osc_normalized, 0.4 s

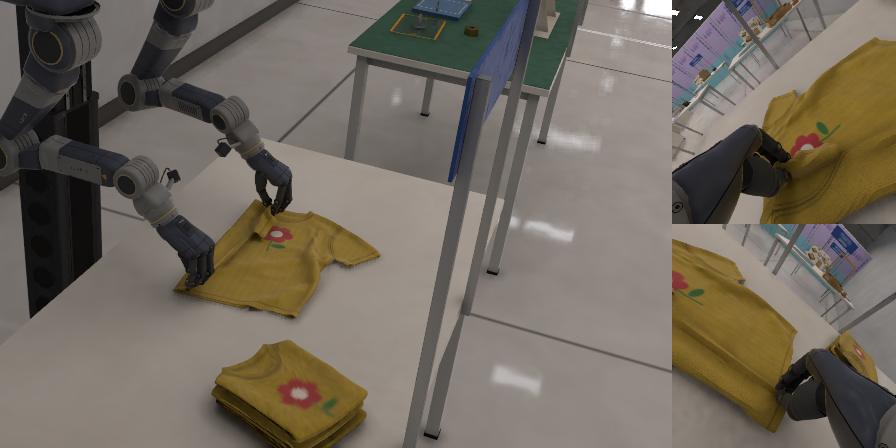R 353 -182 36, 4 1 -100, 99 10 4, 0, tips 15 46 122, 20 56 126, 4 53 125, -13 49 121, -28 51 109. L 363 136 44, 4 0 -100, -99 -10 -4, 0, tips 11 -46 122, 23 -52 126, 4 -55 126, -12 -47 122, -27 -49 109. Base. Camera 1102 -1484 1051, -29 82 -50, 91 39 11

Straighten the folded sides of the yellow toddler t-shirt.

[0.055, 0.005, -0.009, 0.000, -0.011, 0.000, 1.00, 0.000, 0.000, 0.000, 0.000, 0.000, 0.000, 0.000, 0.000, 0.000, 0.000, 0.000, 0.000, 0.000, 0.000, 0.000, 0.009, 0.003, -0.019, -0.002, -0.016, -0.001, 1.00, 0.000, 0.000, 0.000, 0.000, 0.000, 0.000, 0.000, 0.000, 0.000, 0.000, 0.000, 0.000, 0.000, 0.000, 0.000, 0.000, 0.000, 0.000]
